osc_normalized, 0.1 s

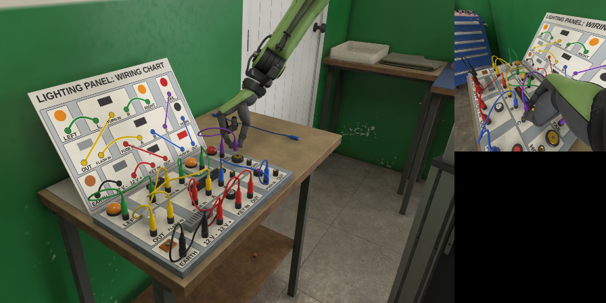R 228 -474 932, 16 42 -89, 86 -51 -8, 0, tips 16 36 123, 16 57 125, 6 45 63, -10 43 56. Camera 685 184 1332, -49 -74 -47, -84 55 1

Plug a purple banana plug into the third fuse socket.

[0.012, 0.000, -0.013, 0.075, -0.074, -0.041, 0.99, 0.000, 0.000, 0.000, 0.000, 0.000, 0.000, 0.000, 0.000, 0.000, 0.000, 0.000, 0.000]
